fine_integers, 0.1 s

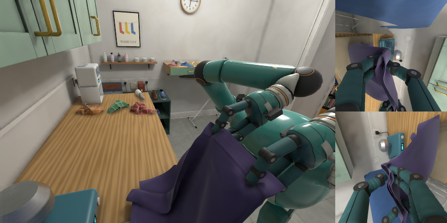R 473 38 1229, 85 -18 -49, -47 12 -87, 0, tips 0 -11 145, 12 3 147, -12 3 146. L 504 156 1215, 86 -18 -49, 47 -12 87, 0, tips 0 -6 141, 12 -22 146, -12 -21 145. Base. Camera 728 252 1433, -42 -79 -44, -89 45 3
47250,3850,122930,-14076,17756,-10186,0,0,-1103,14546,1152,347,14653,-1151,348,14598,50435,15573,121464,17162,13598,8212,0,0,-601,14120,1151,-2186,14585,-1151,-2130,14546,0,0,0

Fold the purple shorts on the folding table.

45897,4242,122313,-14239,17884,-10119,0,0,1722,12879,1151,-1852,13367,-1152,-1661,13424,49082,15965,120748,17255,13732,8038,0,0,-2395,12833,1152,-178,13865,-1152,-355,13910,-5,0,1
